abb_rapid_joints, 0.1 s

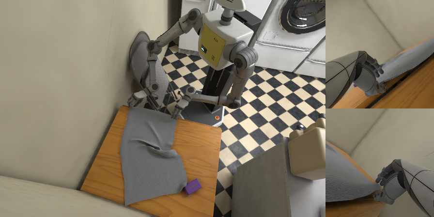R joints 47 31 -88 75 -42 -60 125, 733 -81 776, 70 5 -71, 71 5 71, 27, tips 15 27 134, 25 70 135, 6 70 135, -11 71 131. L joints -7 13 -45 100 -79 -72 92, 492 168 778, 63 33 -71, -62 -33 -71, 28, tips 15 -26 134, 25 -71 135, 6 -70 135, -11 -70 131. Torso joints 724. Camera 846 659 1889, -24 -46 -86, -87 49 -2
T_ROB_R: MoveAbsJ [46.8,31.2,-88.4,74.7,-42.4,-60.1,124.9], vmax, fine, tool0;
T_ROB_R: g_MoveTo 27.2;
T_ROB_R: Set_thumb [14.7,26.9,134.2];
T_ROB_R: Set_index [24.6,70.4,135.4];
T_ROB_R: Set_middle [6.3,70.2,135.3];
T_ROB_R: Set_ring [-11.1,71.3,131.4];
T_ROB_L: MoveAbsJ [-7.1,13.0,-45.4,100.4,-78.7,-71.9,91.8], vmax, fine, tool0;
T_ROB_L: g_MoveTo 28.0;
T_ROB_L: Set_thumb [14.6,-26.4,133.8];
T_ROB_L: Set_index [24.6,-71.5,135.3];
T_ROB_L: Set_middle [6.2,-69.7,135.5];
T_ROB_L: Set_ring [-11.0,-70.4,131.4];
Set_torso [724.5];

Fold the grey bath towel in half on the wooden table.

T_ROB_R: MoveAbsJ [46.9,31.2,-88.2,75.0,-42.2,-60.2,124.5], vmax, fine, tool0;
T_ROB_R: g_MoveTo 18.3;
T_ROB_R: Set_thumb [15.7,31.9,134.2];
T_ROB_R: Set_index [24.6,65.4,135.4];
T_ROB_R: Set_middle [6.3,65.2,135.4];
T_ROB_R: Set_ring [-11.1,66.3,131.3];
T_ROB_L: MoveAbsJ [-7.1,13.2,-45.3,100.6,-78.6,-71.8,91.7], vmax, fine, tool0;
T_ROB_L: g_MoveTo 21.5;
T_ROB_L: Set_thumb [15.6,-29.3,133.8];
T_ROB_L: Set_index [24.6,-67.5,135.3];
T_ROB_L: Set_middle [6.2,-64.7,135.5];
T_ROB_L: Set_ring [-11.0,-65.4,131.4];
